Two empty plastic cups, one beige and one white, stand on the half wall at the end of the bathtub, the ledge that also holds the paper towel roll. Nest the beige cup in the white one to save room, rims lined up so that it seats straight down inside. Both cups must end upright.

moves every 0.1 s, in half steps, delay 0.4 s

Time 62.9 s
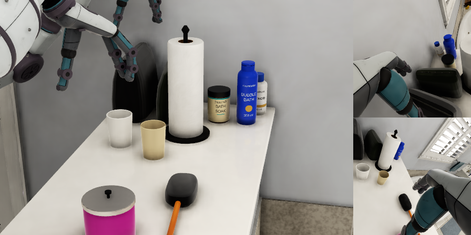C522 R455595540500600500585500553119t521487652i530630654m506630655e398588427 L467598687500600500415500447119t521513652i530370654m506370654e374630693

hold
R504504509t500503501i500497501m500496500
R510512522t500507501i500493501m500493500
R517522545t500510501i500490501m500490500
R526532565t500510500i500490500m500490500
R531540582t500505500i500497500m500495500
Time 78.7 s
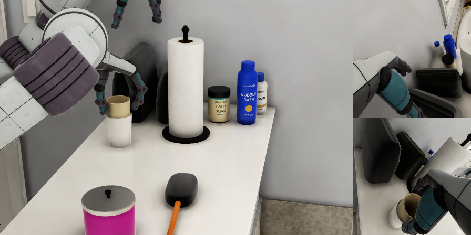C522 R457642626500600500585500553072t521510654i530603655m505602655e444579496 L467598687500600500415500447119t521513652i530370654m506370654e374630693

R460416474t500496500e473476477
R447428464e469474470
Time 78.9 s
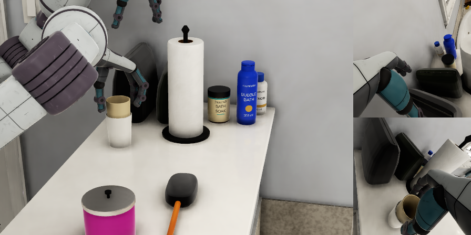C522 R457637626500600500585500553089t521502654i530612655m505611655e443578496 L467598687500600500415500447119t521513652i530370654m506370654e374630693

R441448465e473478473
R448468470e479484476
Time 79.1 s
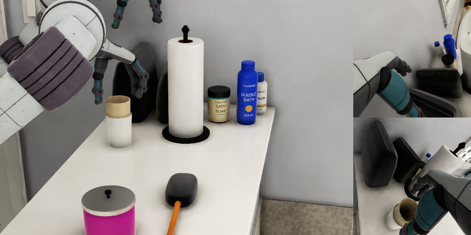C522 R456631626500600500585500553099t521497654i530617655m505617655e441576495 L467598687500600500415500447119t521513652i530370654m506370654e374630693

R462484477e486492482
R482494488
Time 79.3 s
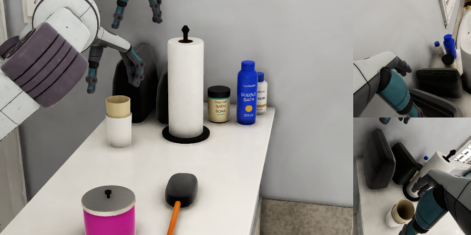C522 R452623623500600500585500553106t521494654i530621655m505620655e438573492 L467598687500600500415500447119t521513652i530370654m506370654e374630693

hold
hold
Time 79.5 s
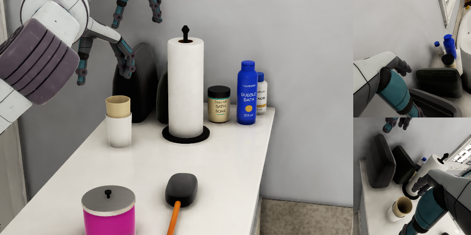C522 R445618619500600500585500553105t521495654i530621655m505620655e436571489 L467598687500600500415500447119t521513652i530370654m506370654e374630693

hold
hold
